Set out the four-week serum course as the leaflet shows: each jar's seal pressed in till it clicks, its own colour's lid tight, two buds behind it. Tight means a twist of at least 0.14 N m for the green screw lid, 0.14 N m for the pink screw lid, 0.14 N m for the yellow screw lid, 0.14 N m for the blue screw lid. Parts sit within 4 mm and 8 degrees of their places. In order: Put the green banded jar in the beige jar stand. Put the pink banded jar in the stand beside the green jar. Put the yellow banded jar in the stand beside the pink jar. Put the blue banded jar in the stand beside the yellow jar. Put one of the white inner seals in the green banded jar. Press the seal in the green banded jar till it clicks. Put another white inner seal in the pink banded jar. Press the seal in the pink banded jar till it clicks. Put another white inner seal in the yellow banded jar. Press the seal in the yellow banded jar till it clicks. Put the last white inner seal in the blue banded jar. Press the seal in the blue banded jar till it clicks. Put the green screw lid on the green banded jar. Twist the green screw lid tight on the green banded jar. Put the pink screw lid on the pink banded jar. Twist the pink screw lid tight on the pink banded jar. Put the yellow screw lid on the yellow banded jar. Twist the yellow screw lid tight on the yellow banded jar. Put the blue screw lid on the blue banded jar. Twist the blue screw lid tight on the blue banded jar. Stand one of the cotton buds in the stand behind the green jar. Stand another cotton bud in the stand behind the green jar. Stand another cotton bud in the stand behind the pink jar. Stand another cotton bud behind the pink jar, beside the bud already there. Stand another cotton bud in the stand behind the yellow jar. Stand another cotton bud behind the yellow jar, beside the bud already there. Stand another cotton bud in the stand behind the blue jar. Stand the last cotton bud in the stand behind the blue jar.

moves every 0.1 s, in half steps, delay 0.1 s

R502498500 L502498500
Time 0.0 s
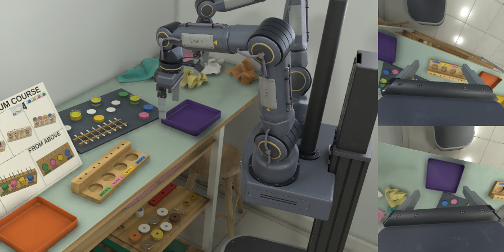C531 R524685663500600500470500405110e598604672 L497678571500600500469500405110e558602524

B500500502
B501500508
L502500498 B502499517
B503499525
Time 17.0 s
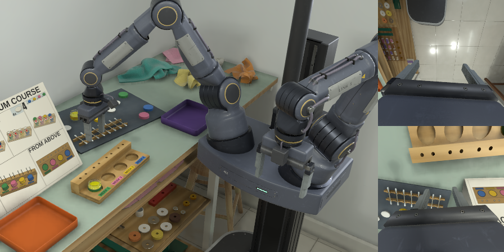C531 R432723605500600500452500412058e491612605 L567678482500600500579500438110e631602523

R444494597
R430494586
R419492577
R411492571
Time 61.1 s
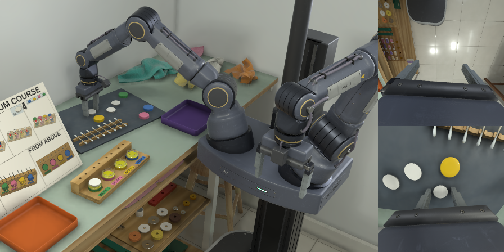C531 R419738664500600500452500412039e473633632 L566678482500600500579500438110e631602523

hold
hold
R504494500
R504472500500500500492
R506448494
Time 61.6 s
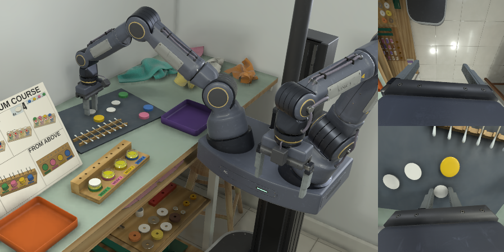C531 R419738664500600500452500412035e473633632 L566678482500600500579500438110e631602523

R514434467
R522438435
R530458408
R533484394
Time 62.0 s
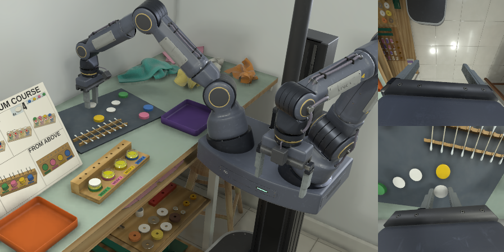C531 R421726657500600500452500412035e479624627 L567678482500600500579500438110e631602523

R535492388
R535492390
R537490390
R537490392
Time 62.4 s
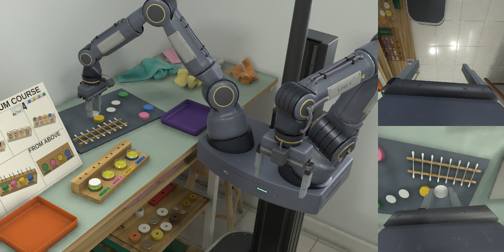C531 R428723633500600500452500412035e487615620 L567678482500600500579500438110e631602523

R539492394
R539494396
R539494398
R539494394
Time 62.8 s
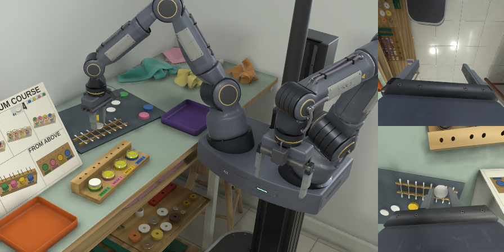C531 R435722610500600500452500412035e493611615 L567678482500600500579500438110e631602523

R537494396
R537494392
R535492394
R535492396
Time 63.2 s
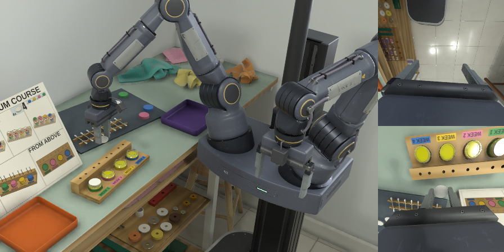C531 R444721584500600500452500412035e496609607 L567678482500600500579500438110e631602523

R532494400
R530500406e494508462
R521518429
R511534459
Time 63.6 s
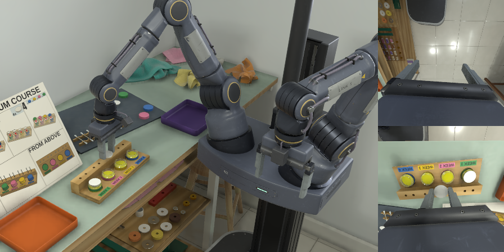C531 R450720565500600500452501412035e496610600 L567678482500600500579500438110e631602523

R505532484
R502520498
R502510504
hold
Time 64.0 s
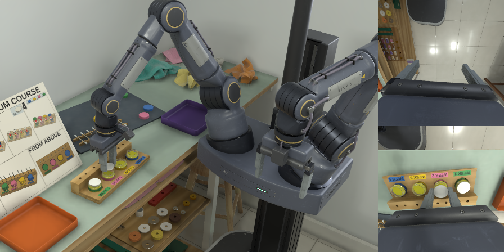C531 R451727559501600500452500412035e493613595 L567678482500600500579500438110e631602523

hold
hold
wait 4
R498508504
R498518506
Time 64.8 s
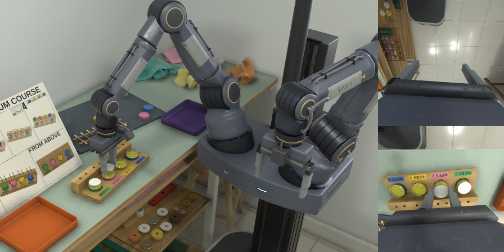C531 R451727559500600500452500412035e493613595 L567678482500600500579500438110e631602523

R500516504
R502508502
hold
R502500502500500500514
